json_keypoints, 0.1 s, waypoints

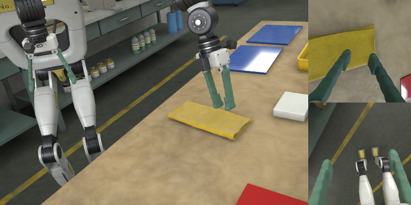R 428 71 963, 0 0 -100, 0 -100 0, 124. L 662 578 891, 25 11 -96, 91 31 28, 40. Camera 1435 287 1349, -88 10 -47, 18 98 -13
{"right": {"points": [427.6, 70.9, 1082.9, 427.5, 142.9, 962.9, 427.7, -1.1, 962.8]}, "left": {"points": [631.9, 564.5, 1006.0, 689.5, 587.4, 899.0, 635.2, 568.6, 882.5]}}

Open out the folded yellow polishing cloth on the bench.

{"right": {"points": [427.7, 71.1, 1082.7, 427.6, 143.1, 962.7, 427.8, -0.9, 962.8]}, "left": {"points": [586.0, 560.3, 1012.0, 638.0, 558.6, 900.2, 583.0, 566.5, 888.9]}}
